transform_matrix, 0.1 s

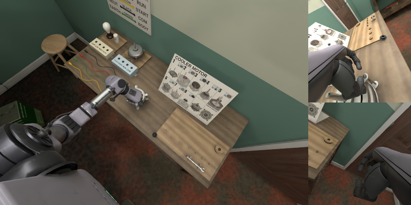R 264 -415 196, -1 0 -100, 99 -15 -1, 8, tips 15 30 109, 22 63 109, 5 43 74, -11 40 66, -27 38 59. L 380 333 89, 3 -7 -100, -38 92 -7, 7, tips 16 -30 108, 22 -62 110, 5 -44 75, -11 -40 66, -27 -37 59. Base. Head 40 69. Camera 203 36 949, 28 24 -93, 65 -76 0
right matrix: 0.145 0.989 -0.005 0.264 0.989 -0.145 0.001 -0.415 0.000 -0.005 -1.000 0.196; gripper: 0.008; thumb: 0.015 0.030 0.109; index: 0.022 0.063 0.109; middle: 0.005 0.043 0.074; ring: -0.011 0.040 0.066; little: -0.027 0.038 0.059
left matrix: -0.926 -0.376 0.026 0.380 -0.377 0.924 -0.067 0.333 0.001 -0.071 -0.997 0.089; gripper: 0.007; thumb: 0.016 -0.030 0.108; index: 0.022 -0.062 0.110; middle: 0.005 -0.044 0.075; ring: -0.011 -0.040 0.066; little: -0.027 -0.037 0.059
base: 0.000 0.000 0.000
head: 0.703 1.199

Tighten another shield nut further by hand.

right matrix: 0.145 0.989 -0.005 0.264 0.989 -0.145 0.000 -0.416 -0.001 -0.005 -1.000 0.196
left matrix: -0.916 -0.400 0.033 0.381 -0.401 0.913 -0.072 0.332 -0.001 -0.080 -0.997 0.091; index: 0.022 -0.062 0.109; middle: 0.005 -0.043 0.074; ring: -0.012 -0.040 0.066
